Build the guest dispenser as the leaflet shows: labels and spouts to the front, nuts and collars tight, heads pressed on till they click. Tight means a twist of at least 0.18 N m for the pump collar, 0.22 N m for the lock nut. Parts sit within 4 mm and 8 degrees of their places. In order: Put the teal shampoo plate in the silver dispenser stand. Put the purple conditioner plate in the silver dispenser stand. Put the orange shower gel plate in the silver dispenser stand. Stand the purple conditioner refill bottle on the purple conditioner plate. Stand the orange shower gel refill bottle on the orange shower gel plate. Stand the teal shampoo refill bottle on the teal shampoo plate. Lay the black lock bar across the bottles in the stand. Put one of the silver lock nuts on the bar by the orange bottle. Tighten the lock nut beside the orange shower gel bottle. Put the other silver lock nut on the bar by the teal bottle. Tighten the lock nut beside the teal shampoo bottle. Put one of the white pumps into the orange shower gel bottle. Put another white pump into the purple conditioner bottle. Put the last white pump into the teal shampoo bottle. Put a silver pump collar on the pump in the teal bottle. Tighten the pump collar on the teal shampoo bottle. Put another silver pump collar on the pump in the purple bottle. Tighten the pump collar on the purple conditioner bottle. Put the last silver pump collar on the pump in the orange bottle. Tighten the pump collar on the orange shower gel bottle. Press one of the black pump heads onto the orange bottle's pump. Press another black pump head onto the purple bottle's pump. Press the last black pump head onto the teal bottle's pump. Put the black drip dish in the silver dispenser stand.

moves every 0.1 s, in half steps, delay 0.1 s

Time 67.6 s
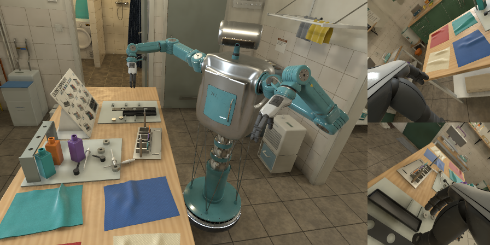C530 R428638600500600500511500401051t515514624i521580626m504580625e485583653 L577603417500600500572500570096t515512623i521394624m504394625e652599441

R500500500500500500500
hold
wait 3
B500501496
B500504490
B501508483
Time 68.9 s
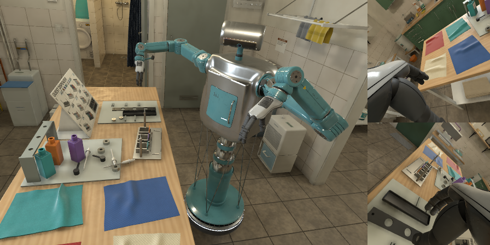C530 R439638612500600500499500400051t515514624i521580626m504580625e500584657 L565603412500600500580500561096t515512623i521394624m504394625e643599429

B503526446
B503528441
B504530437
B504531432
B504533428
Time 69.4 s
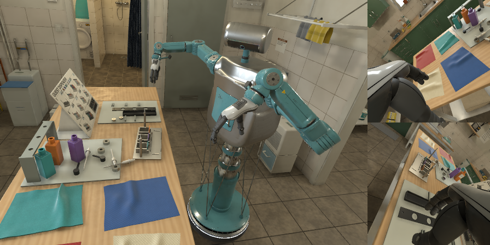C530 R463638630500600500476500403051t515514624i521580626m504580625e531584660 L541603407500600500591500541096t515512623i521394624m504394625e622599406

B505535425
B505537423
B505537421
B505538420
B506538419
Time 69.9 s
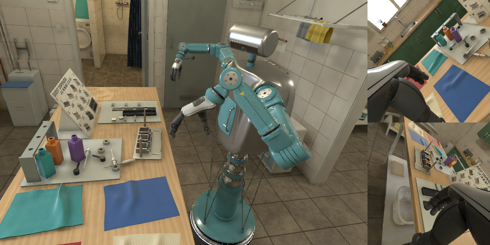C530 R500637645500600500449500414051t515514624i521580626m504580625e574584653 L509603409500600500599500512096t515512623i521394624m504394625e586599384

B506538418
B505538418
B505538420
B505537421
B505536423
